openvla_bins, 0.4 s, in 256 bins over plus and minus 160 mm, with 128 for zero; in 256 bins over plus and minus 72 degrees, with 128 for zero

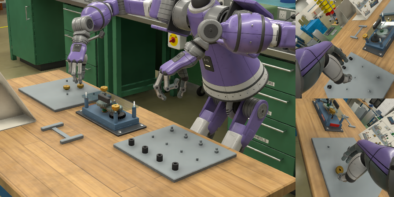R -271 -82 1982, -1 94 34, -18 33 -93, 39, tips 15 20 124, 24 74 125, 6 75 125, -10 41 66. L 72 -12 1484, -1 94 34, 97 -7 23, 37, tips 16 -21 124, 24 -73 125, 6 -72 125, -10 -40 66. Base. Camera 662, 1 -94 -34

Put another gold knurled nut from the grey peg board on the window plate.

128 143 135 128 128 129 93 128 130 128 128 125 128 128 126 128 128 128 128 128 128 128 128 128 128 98 128 128 128 128 128 128 128 128 128 128 128 128 128 128 128
